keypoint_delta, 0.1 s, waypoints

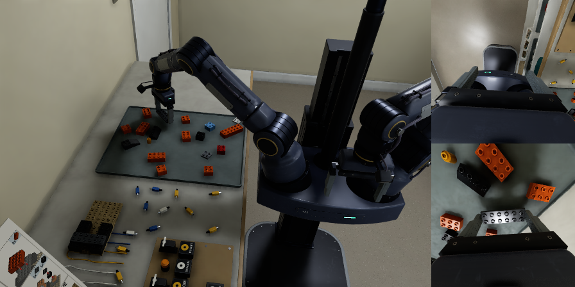R -180 860 1219, 1 100 0, -57 0 82, 95. L 360 642 598, 0 100 0, -99 0 12, 110. Base. Camera 906, 2 64 77, 100 -4 0

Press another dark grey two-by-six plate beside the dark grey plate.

R476485417502500513500500486 L500500500500500500500500500 B500501500
